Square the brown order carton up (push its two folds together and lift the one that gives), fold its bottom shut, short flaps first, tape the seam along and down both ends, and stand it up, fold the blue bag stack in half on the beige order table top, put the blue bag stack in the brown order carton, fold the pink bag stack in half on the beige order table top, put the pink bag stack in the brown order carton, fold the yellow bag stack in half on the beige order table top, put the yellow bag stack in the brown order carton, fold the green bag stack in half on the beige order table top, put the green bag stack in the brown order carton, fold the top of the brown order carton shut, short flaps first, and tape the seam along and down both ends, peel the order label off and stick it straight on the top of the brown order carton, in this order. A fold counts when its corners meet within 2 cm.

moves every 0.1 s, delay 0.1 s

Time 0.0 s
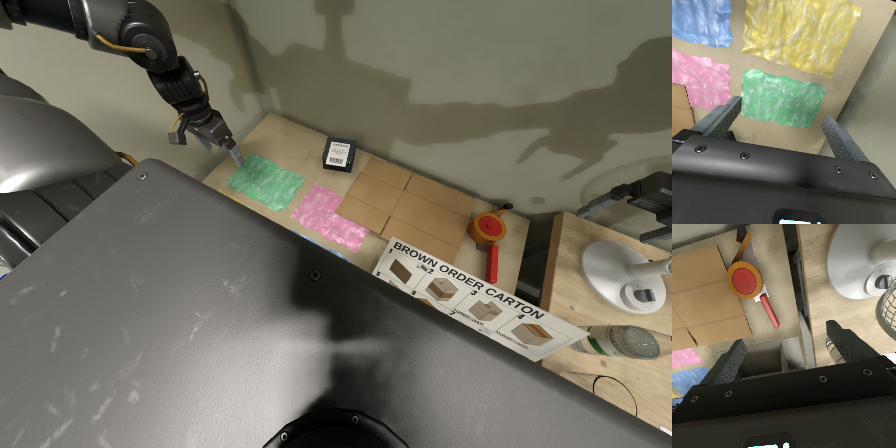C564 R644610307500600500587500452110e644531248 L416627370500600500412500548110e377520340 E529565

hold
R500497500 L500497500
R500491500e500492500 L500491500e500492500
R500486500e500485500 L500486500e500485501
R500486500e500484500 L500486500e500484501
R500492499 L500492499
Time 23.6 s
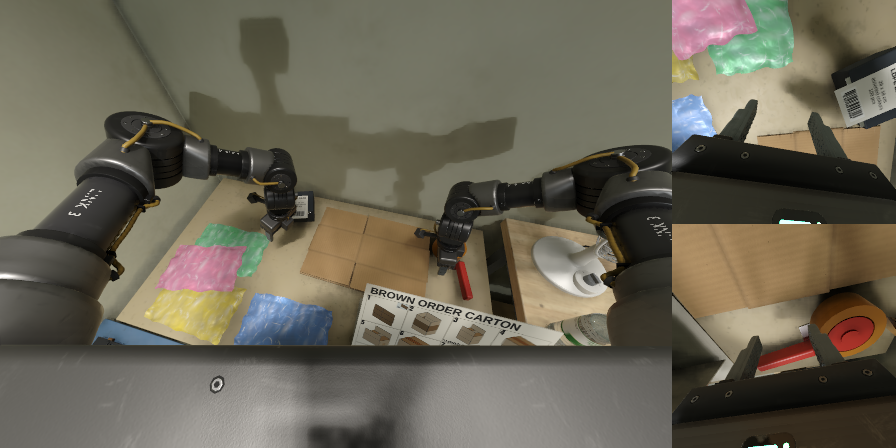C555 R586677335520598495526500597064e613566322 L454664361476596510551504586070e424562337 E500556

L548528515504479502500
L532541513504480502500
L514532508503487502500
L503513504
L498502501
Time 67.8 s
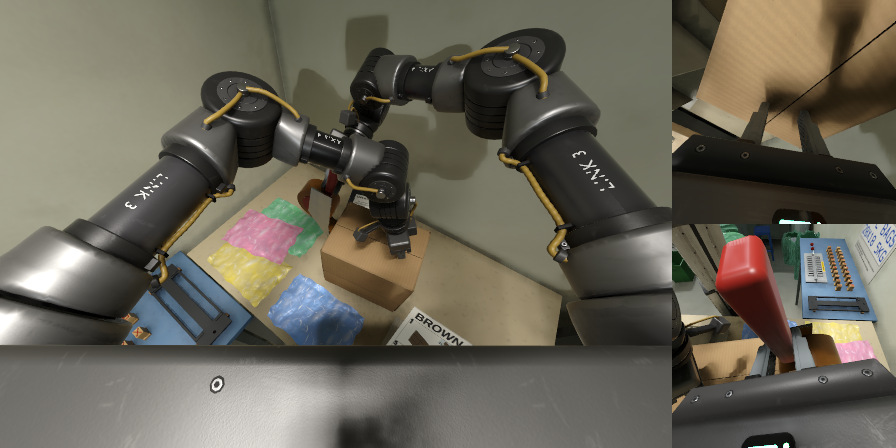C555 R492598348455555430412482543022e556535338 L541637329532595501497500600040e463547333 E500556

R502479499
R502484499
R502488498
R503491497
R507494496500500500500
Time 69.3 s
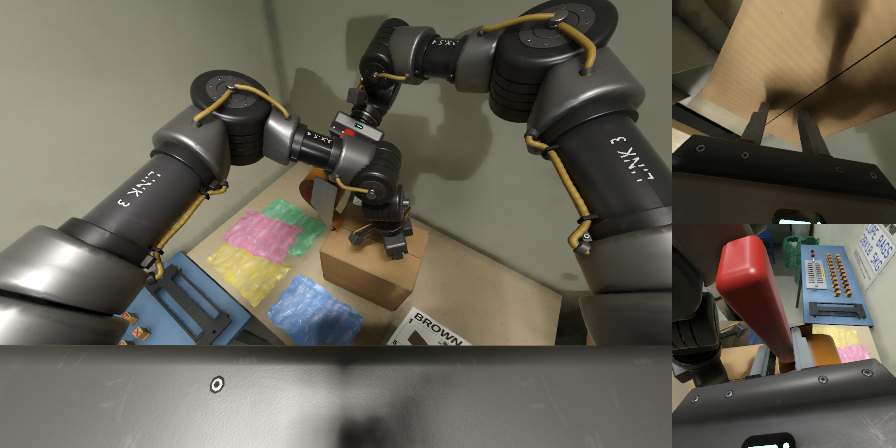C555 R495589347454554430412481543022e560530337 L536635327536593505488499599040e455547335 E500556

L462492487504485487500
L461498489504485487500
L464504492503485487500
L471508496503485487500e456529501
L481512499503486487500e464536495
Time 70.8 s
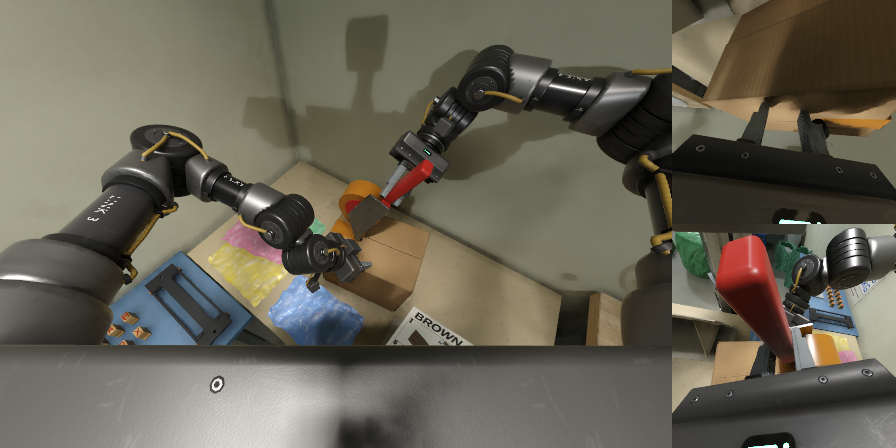C555 R529591331440550437420454539022e614543324 L516636322559574533451500587040e423567336 E500556

R544506479503499508500
R543506480503500508500
R543507480504500508500
R543507480504500508500
R543507480504500508500
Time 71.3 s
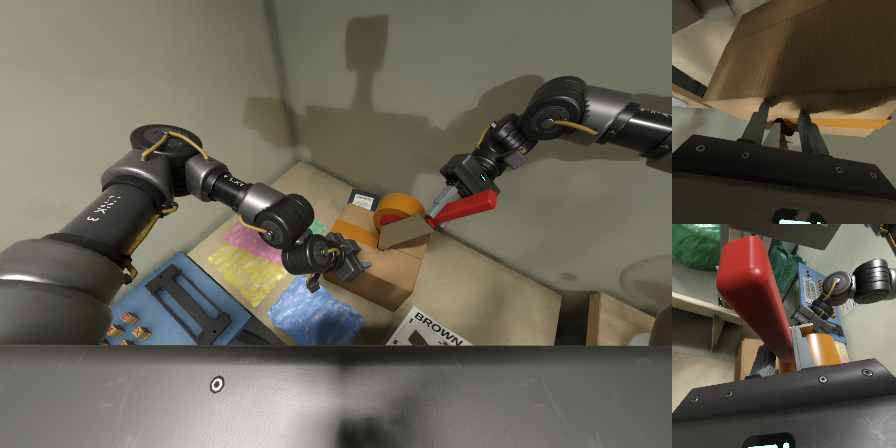C555 R551594320433544441429439535022e634546307 L516636322559574533451500587040e422567336 E500556

R543508479503500507500
R542507479503499507500
R543507480503499506500
R542506481502499505500e512489478
R534506485502500505500e509487483
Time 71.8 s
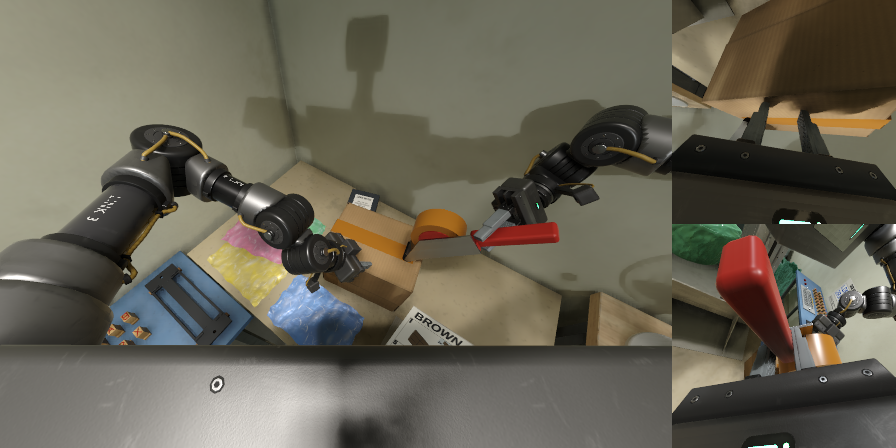C555 R573598309427538443438428530022e645545291 L516636322559574533451500587040e422567337 E500556

R526506489503500505500e506489488
R522505491503500505500
R519505492503499505500
R513507495502499504500
R506510498
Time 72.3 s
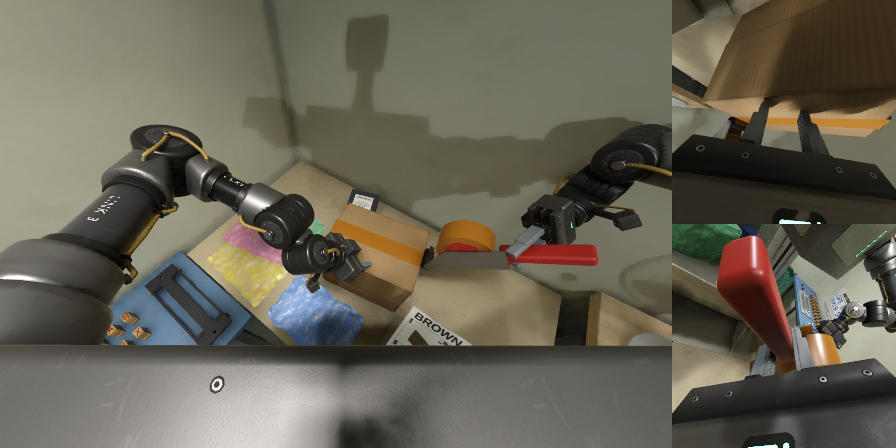C555 R584601304424535445444422527022e647542286 L516636322559574533451500587040e422567336 E500556

R498510502
R493509505
R492510505
R492512505
R493515505
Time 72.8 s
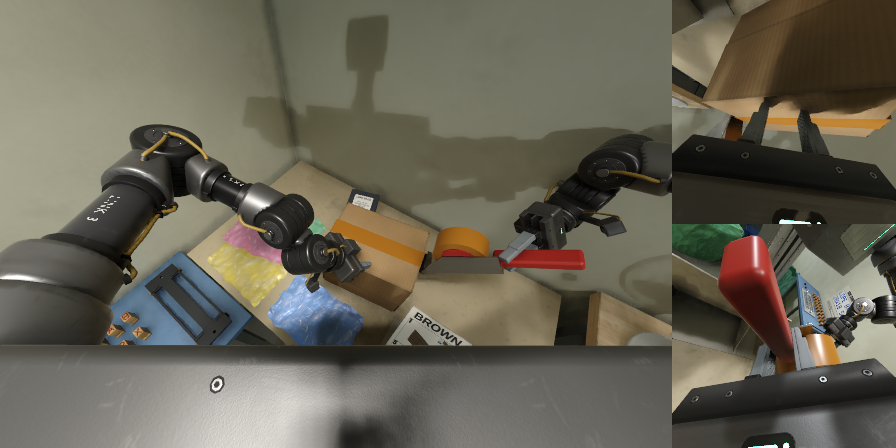C555 R583608304426536444442424528022e646545289 L515636322559574533451500587040e422567336 E500556

R495517504
R496518503
R495516504502500504500
R488504507499500498500
R480491511497500492500
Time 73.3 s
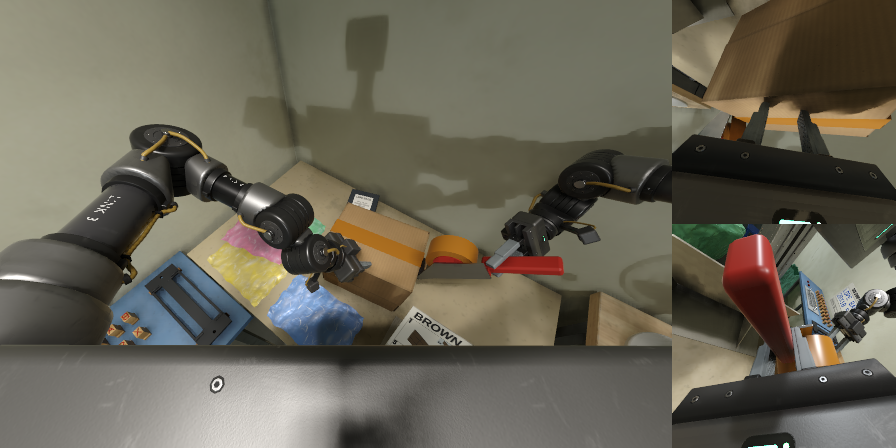C555 R581616305427537443439426530022e643548293 L515636322559574533451500587040e422567336 E500556

R481486510497500491500
R486488507498501495500
R489490506497501496500
R489489507497501495500
R491492506498501497500
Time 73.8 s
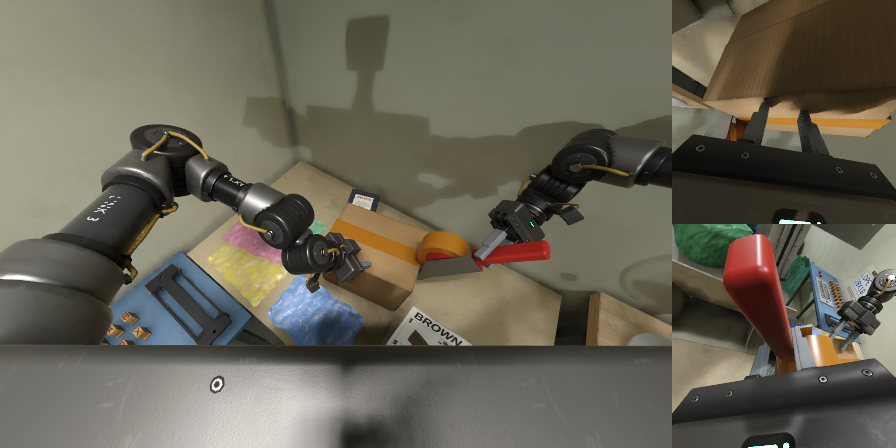C555 R575610308434545440427441535022e641546297 L515636322559574533451500587040e422567336 E500556

hold
hold
hold
R504476503497502500500e504486495
R508454506492506496500e502469492
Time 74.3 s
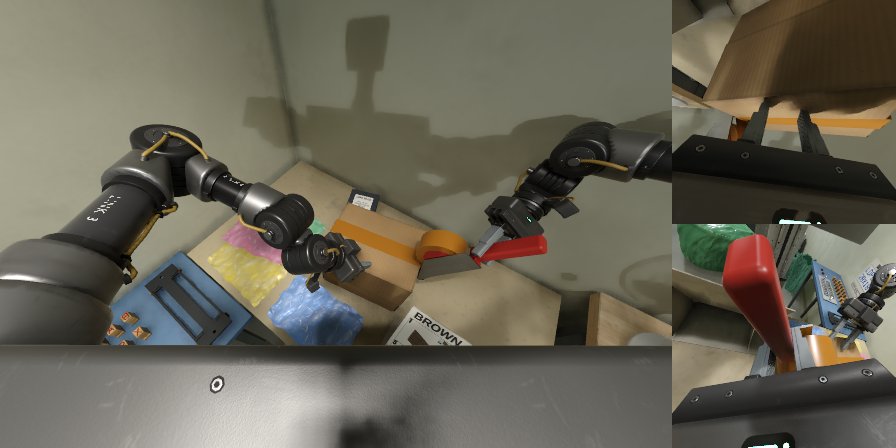C555 R575606309435545439426444538022e641543297 L515636322559574533451500587040e422567336 E500556

R504443514489511491500e502463491
R498445520490515487500e501469490
R505460517502517488500e514484470
R518476508515517490500
R527490498524515493500
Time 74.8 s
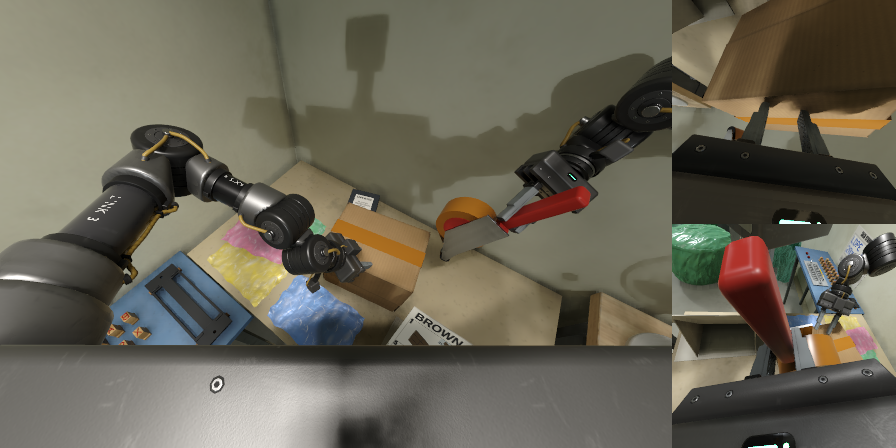C555 R579585315431558456429459558022e648532283 L516636322559573533451501587040e423567336 E500556

R530496493527512494500
R530500492528510494500
R530503493528509494500
R531507493529508493500
R533513491528507491500
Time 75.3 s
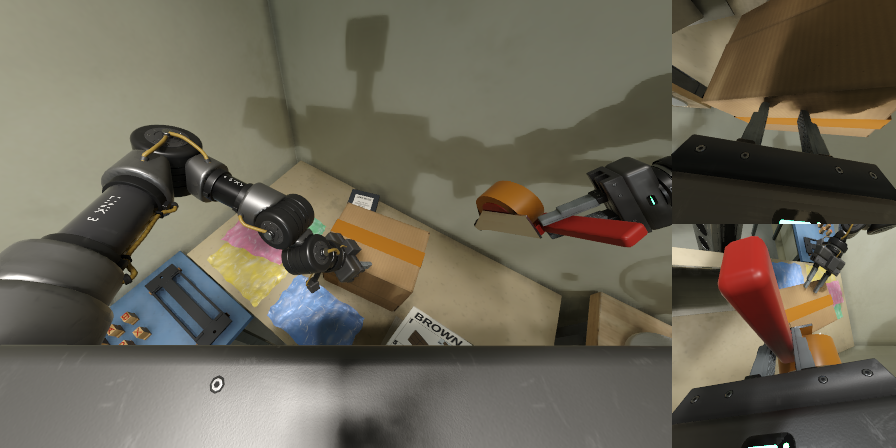C555 R595585311435576504434441546022e657547250 L516636322559574533451500587040e423567336 E500556

R534525489526505488500e497540440
R533538487523502486500e493529439
R528550486515499485500e492510448
R522558486507496484500e493498464
R518564487503495483500
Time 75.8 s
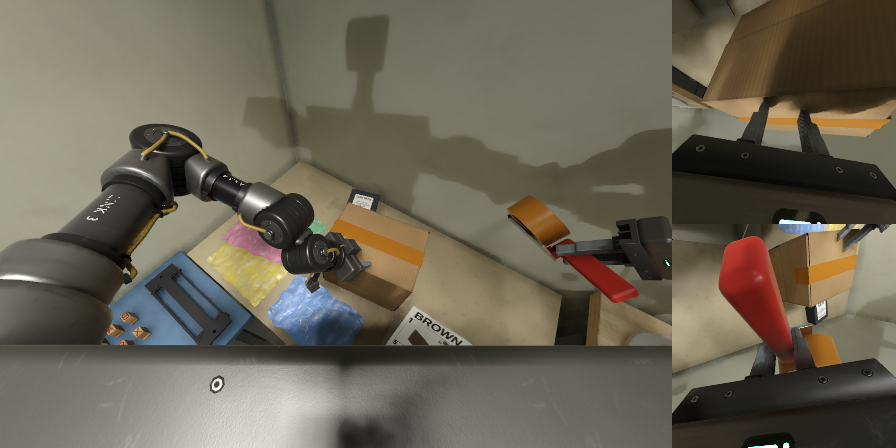C555 R610606305455583532421446528022e654558225 L516636322559574533451500587040e422567337 E500556

R516566487501494483500
R515565487500494484500
R515565486500494484500e500501501
R515564487500494484500e501504505
R515563487501494484500e502498513
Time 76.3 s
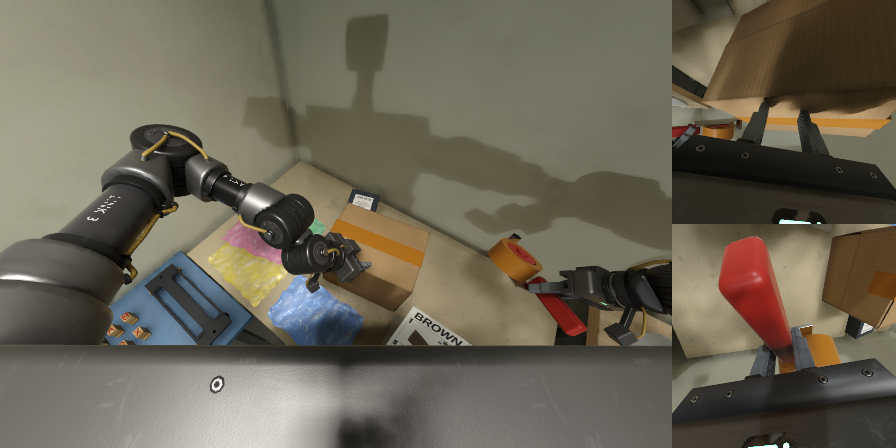C555 R618640298478593528406472520022e654558224 L516636322559574533451500587040e422567336 E500556

R516564487500493484500e507488525
R516564486500494484500e507487541
R518561487502497485500e505494550
R520559486505502486500
R523551487510509489500e497518545
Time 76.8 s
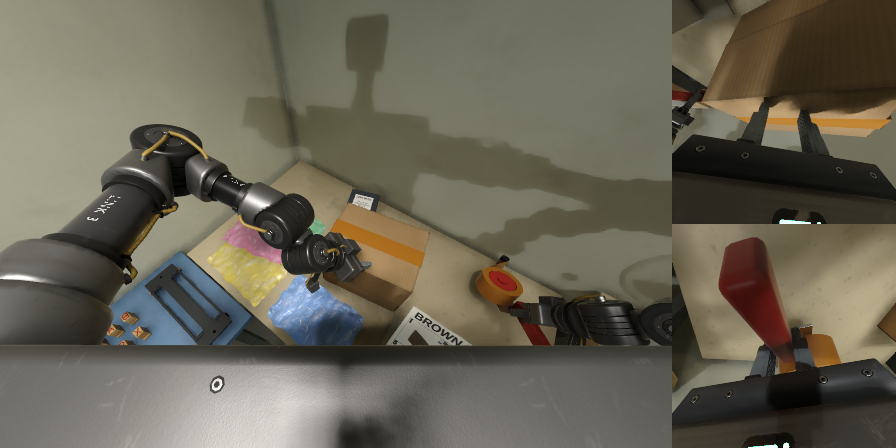C555 R627672292502595530401498514022e657555245 L516636322559574533451500587040e422567336 E500556

R525540489514516492500e494531535
R525532489517519494500e492540525
R523528490517520495500e489548517
R515524493512514497500e490540510
R506520496506507499500e492529503
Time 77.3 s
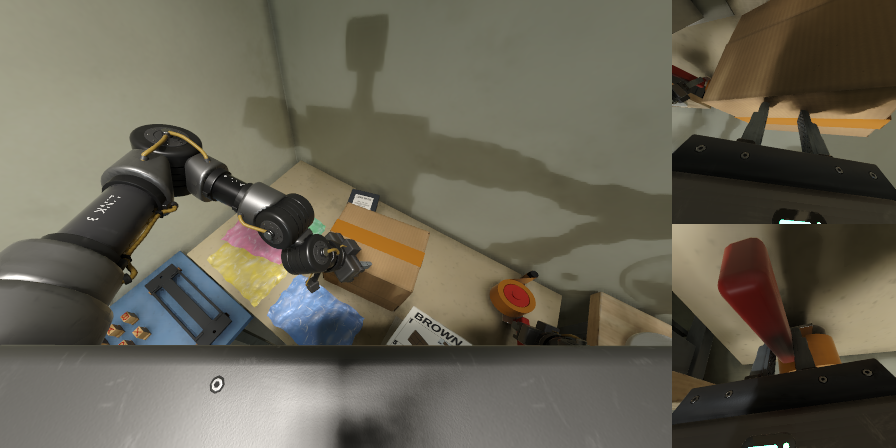C555 R639688287524584548410501543022e653573257 L515636322559574533451500587040e422567336 E500556

R500513500e495517499
hold
hold
hold
R499501501500499501528
hold
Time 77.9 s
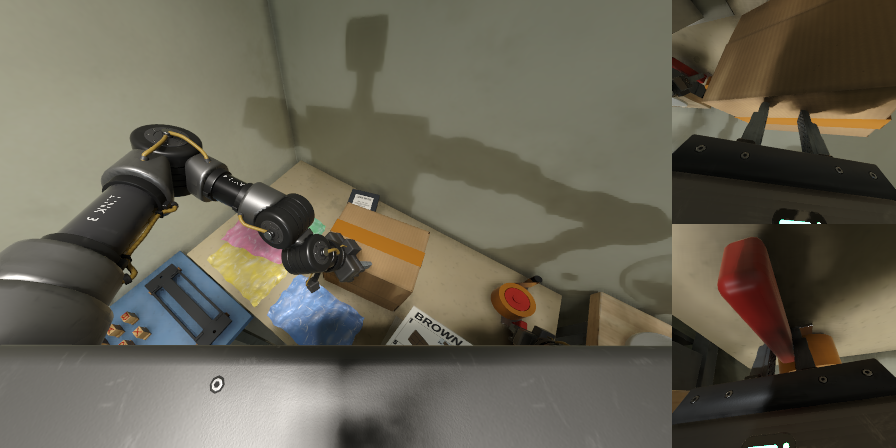C555 R639691287526583550411501545022e652577257 L516636322559574533451500587040e423567336 E500556

hold
hold
hold
hold
R500499500 L500506501499500502540
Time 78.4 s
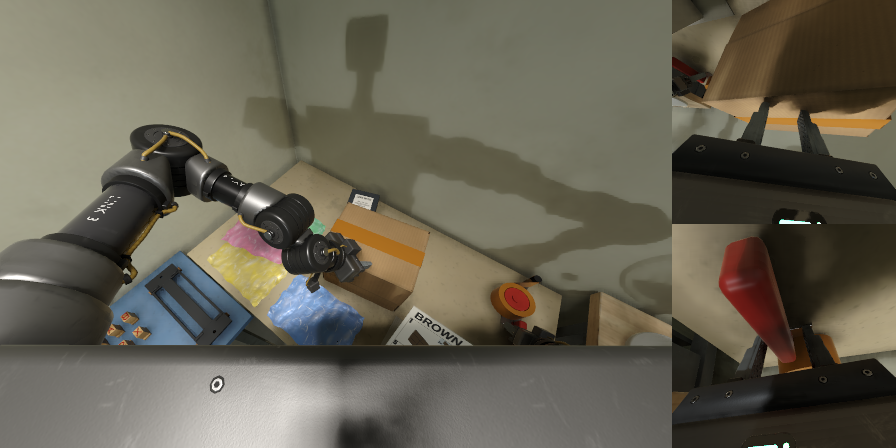C555 R639692287525583550410500544050e652577257 L516636322559574533451500587040e423567336 E500556

R501482501500501501500 L496497500500502501540
R501457504500502502540e513459474 L490484500501504501540
R491442512499506507540 L482478506502508500540
R476443519498509514540 L476483512504512499528
R463449526498512520540 L471492517505515498500
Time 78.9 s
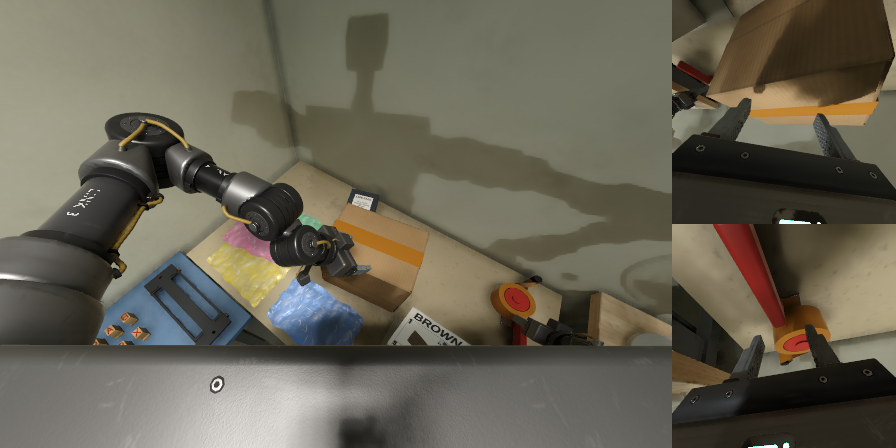C555 R635672291520586547414492551071e656558247 L509630324562573529460497592100e410562335 E500556

R458452527497514522529 L471496520505516497500
R458454528496515522500 L472497522505516498500e446501479
R459455527495515523500 L474498521505516498500e455496480
R459457528495515524500 L474497521506516498500
R457460530495516525500 L473498520506516498500
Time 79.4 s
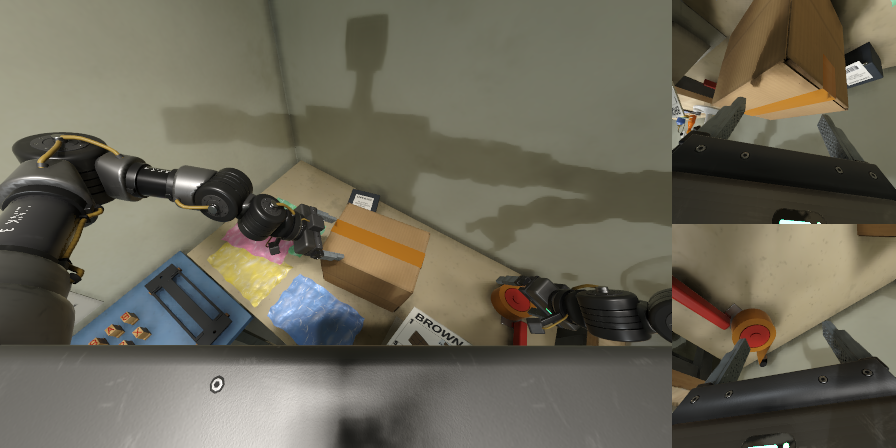C555 R615649305496592540439466571100e657548242 L495628334571569517487489599100e385563324 E500556

R454468533495518526500 L472498521505516498500
R453478536495518527500 L473501520505516498500
R454489537495518528500 L479506520505516498500
R456498538496518528500 L485513518505515498500
R456505535496519528500 L494522515505514498500
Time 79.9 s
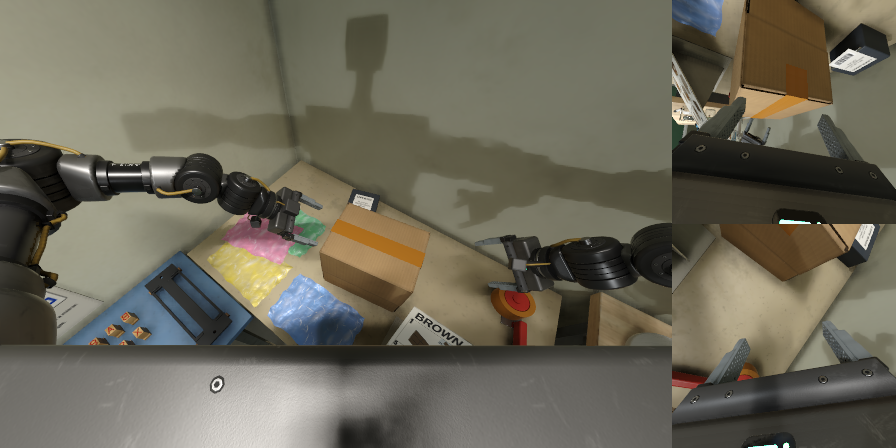C555 R591639323466586539485454588100e657555255 L483630345576565502514480597100e377562319 E500556

R456510529496518528500 L502530512505513498500
R455517513496518527500 L508536511504513498500e525517513
R455525493497517525500 L510537511504512499500
R458531474497515522500 L511538510504511499500
R464533462498513518500 L511537508504510499500
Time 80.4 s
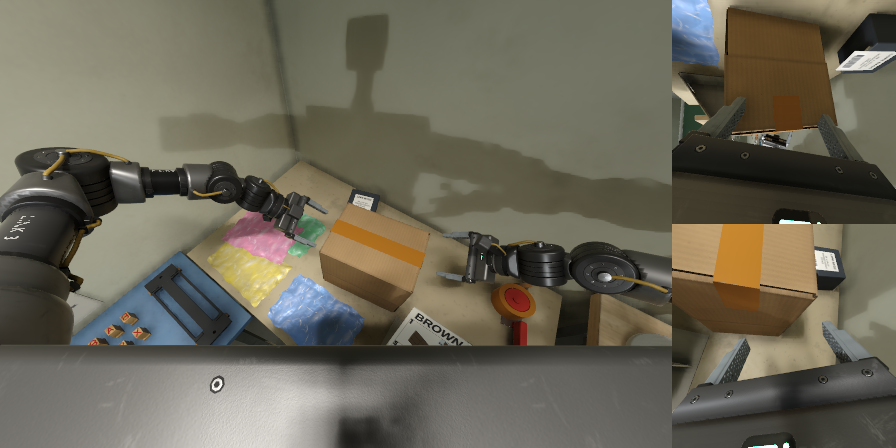C555 R568648326444568547531465588100e653569262 L486648350577563489535472589100e388571324 E500556

R476524468499509512500 L508527505503507499500
R489512483
L500502501
hold
L500500500500500500500
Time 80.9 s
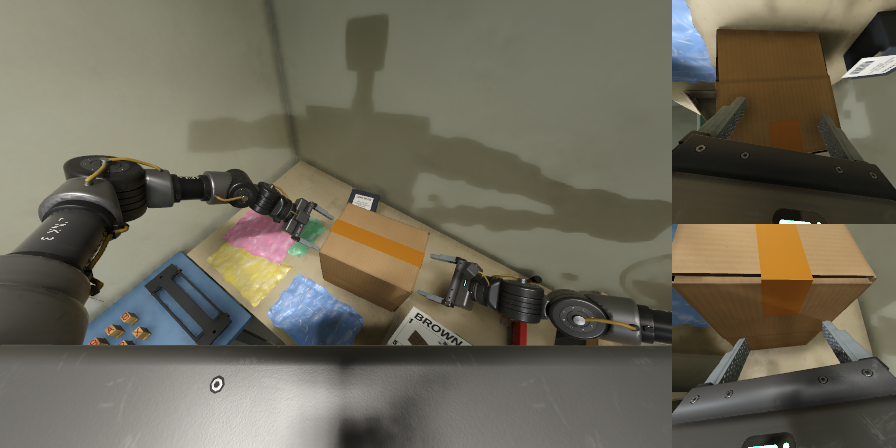C555 R562655318441562551541469586100e652576261 L488655352577562486540470586100e394575326 E500556

R501500500
hold
hold
R500499500 L499500500
hold
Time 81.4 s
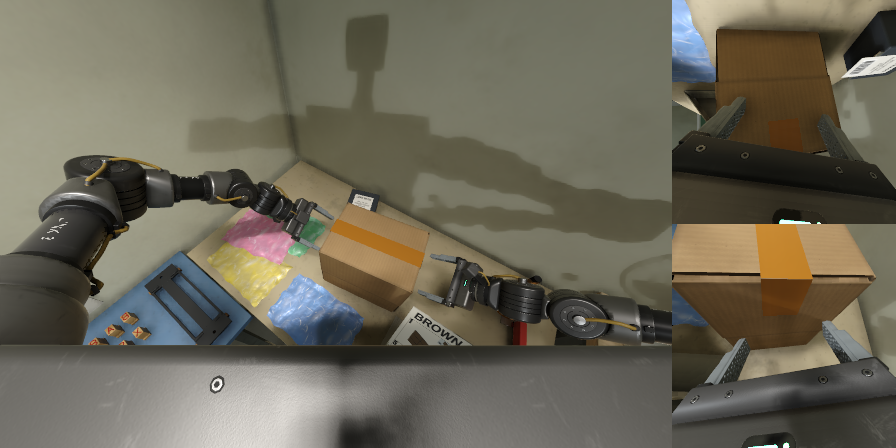C555 R562655318441562551541469586100e652576261 L488655352577562486540470586100e394575326 E500556

hold
hold
R493501502e498503508 L507500498
R486501504 L513500496501501500500
R486501505 L514501495
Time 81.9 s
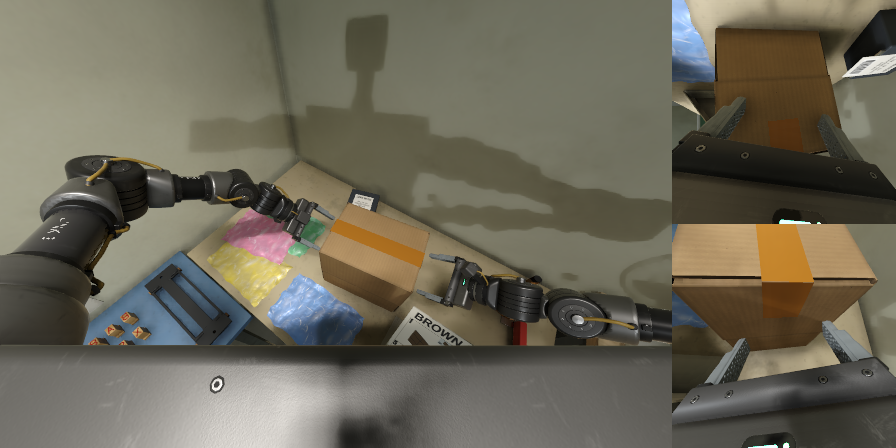C555 R559655319441562551541469586100e651577264 L491654351577562486541469586100e395575327 E500556

R490500504 L510501496
R492500504 L508500496
R492498503 L507498496
R494492502 L505492496
R493485503502499500500 L504484496501500499500
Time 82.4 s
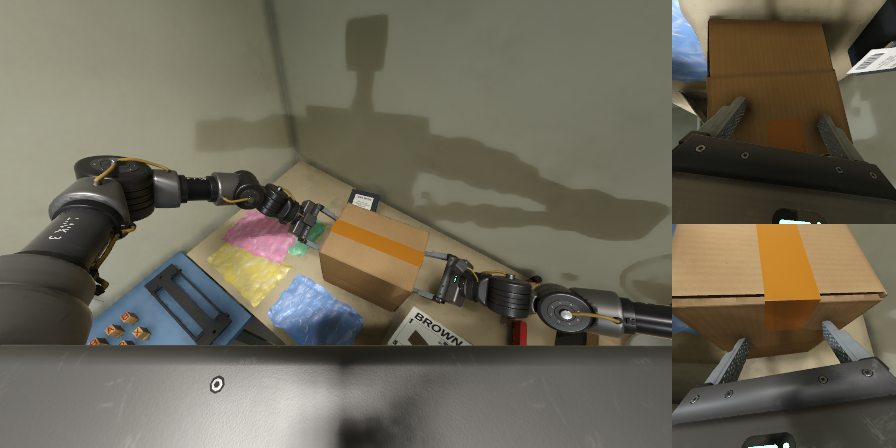C555 R557654320441563551541469586100e650579265 L493654350576563487541469586100e396575327 E500556

R487480506509495498500 L496480493508498495500e476492491
R480480508518491495500 L485481488516495490500e458501478
R475482510524488494500 L479483484520493487500
R473485510525487495500 L478485483522494486500
R474490510526486497500 L480489485522496487500
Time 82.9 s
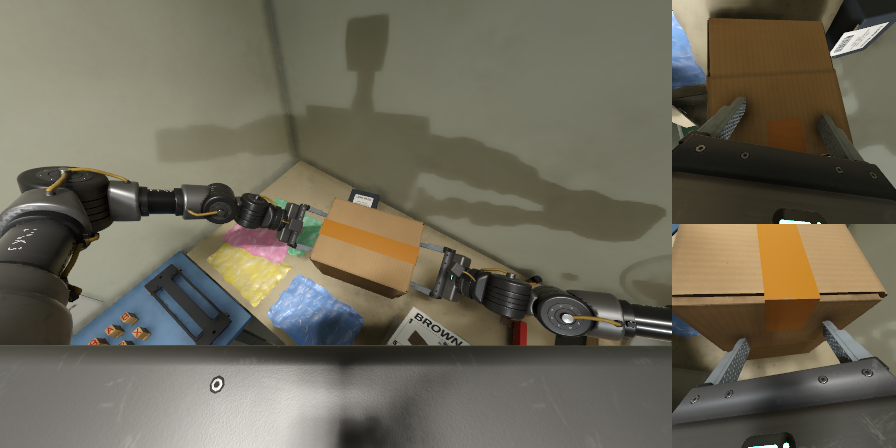C555 R550645324439553559526443578100e649582266 L484646346585552511526442577100e377576315 E500556

R475494510526485499500 L483492486522497487500
R477496510526484501500 L485495486522499487500
R477496510526483501500 L486496487522501488500
R476498509526482502500 L487498487523503488500
R477500508526481502500 L489499488523505489500e496517484
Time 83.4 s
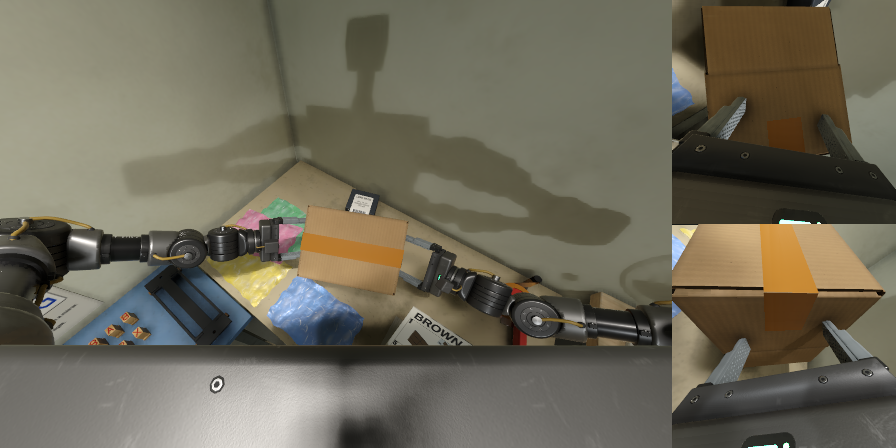C555 R541644329423526558509414550100e643592268 L473644341592526529509413549100e364587297 E500556

R478501507526479502500 L490501489524507491500
R480501507526479502500e484513524 L493500490524509492500
R482501506525479501500 L496501491524511494500
R483501505525479500500 L498501493524512496500
R485501504525479499500 L499501494524513498500
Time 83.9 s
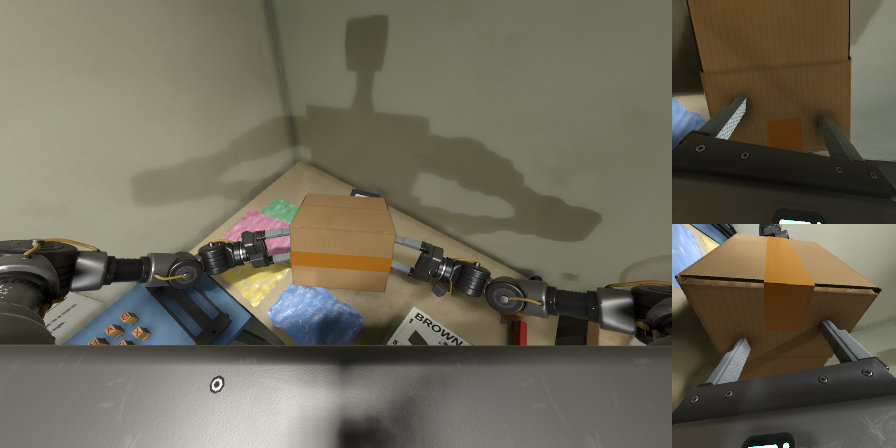C555 R534644332406502534501400508100e636597278 L466644336598502521501400508100e364593293 E500556

R486501503525480498500 L501501495524515499500
R488501502525480496500 L503501497525516501500
R490501501525481495500 L505501499525517503500
R493503501525482494500 L507503500525517505500
R496506499525484492500 L507506501525518506500
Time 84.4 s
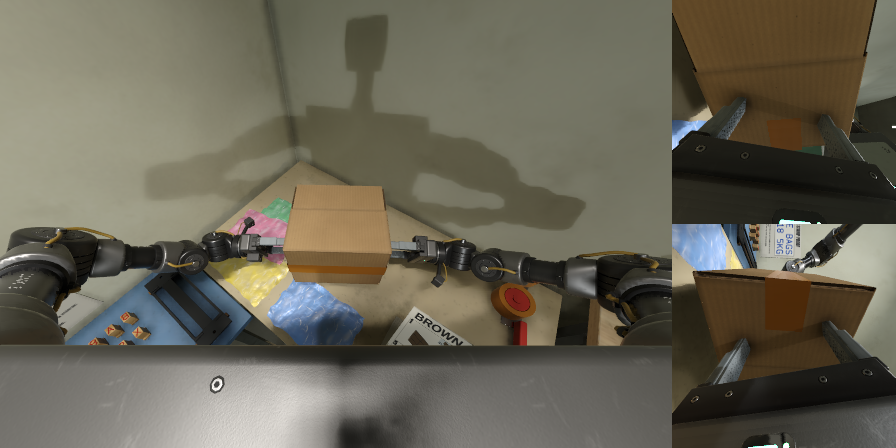C555 R531646333400501501499406466100e630595292 L465645335600501494499406465100e370590302 E500556

R499507498525486491500 L509507501525518507500
R501507497524487489500 L511507502525518508500
R503507496524489488500 L513507503525518509500e525473533
R504508495524492487500 L515507505526517510500e524473530
R506508493524494486500e505470511 L517507506526517509500e524474526
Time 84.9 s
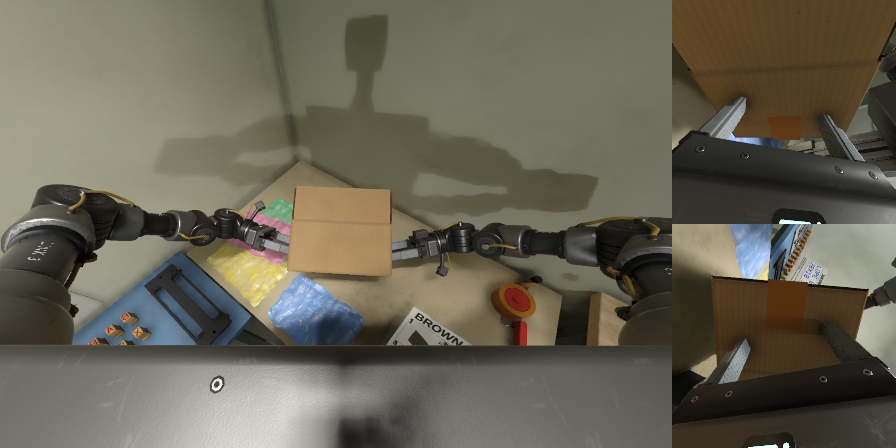C555 R535650331404522486494429429100e629582302 L467650337593523470494430429100e381579317 E500556

R507508492523497485500e508471506 L519507507526516509500e525476524
R509509492523499485500e511477497 L521509507526515508500e525481521
R510513491522502485500e514489487 L523513508526515507500e526487518
R511516491522504485500e516496482 L526516509527514506500e528493515
R512519491522506485500 L528518510527513504500e527500513
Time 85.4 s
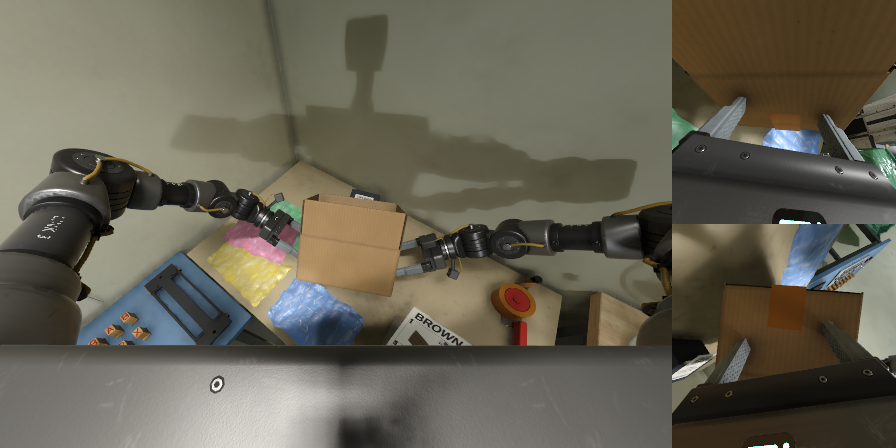C555 R542656327414551501479466408100e636572299 L475656342579550464480466408100e393571327 E500556

R512520491522508486500 L529520511527513502500e527505510
R511520490521509487500e512515472 L530521511526512500500e527508509
R512519490521511487500 L532521511526512497500e528510507
R512519490521511487500 L534521510525512494500
R512519491521512488500 L536521510525512492500
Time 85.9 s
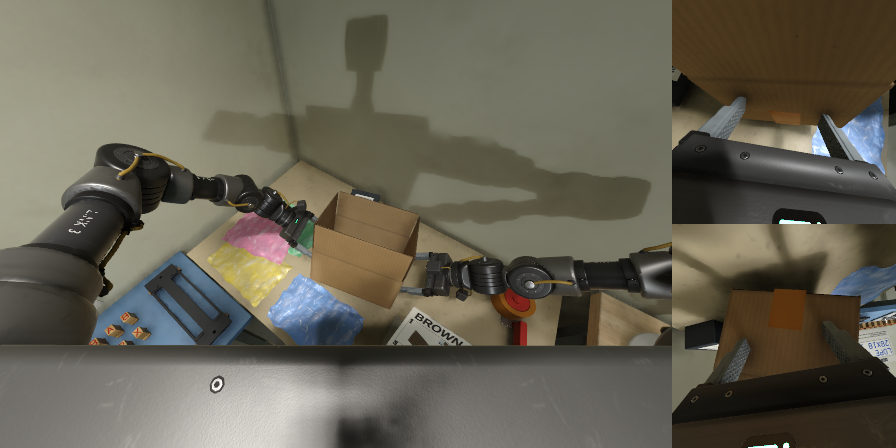C555 R551667322433565536460510409100e643579285 L487667350572564474460508409100e406574331 E500556

R511520492520511489500 L535521509522511490500
R506520495513507494500 L525520504514508493500
R499519499 L513520499506504496500
R495514503501500501500 L506516497
R495509503 L505511496
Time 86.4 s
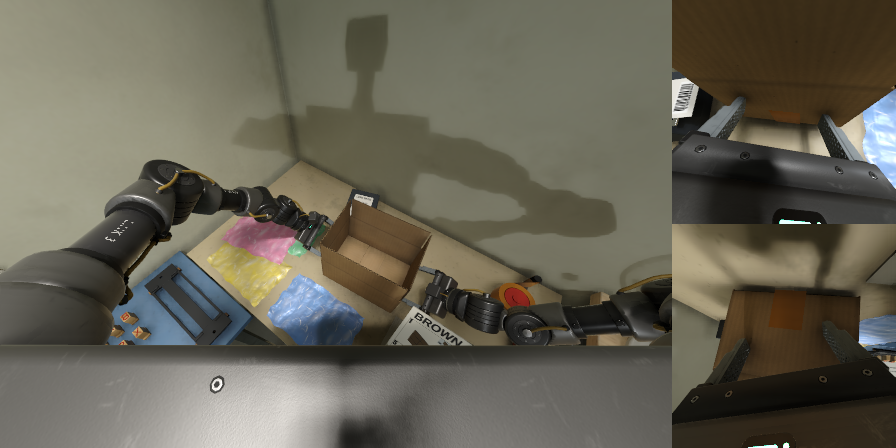C555 R555677318445563555453531418100e640591278 L495677353575564480453530417100e415584330 E500556

R495504503
L505504496
hold
hold
R498502501 L503504497
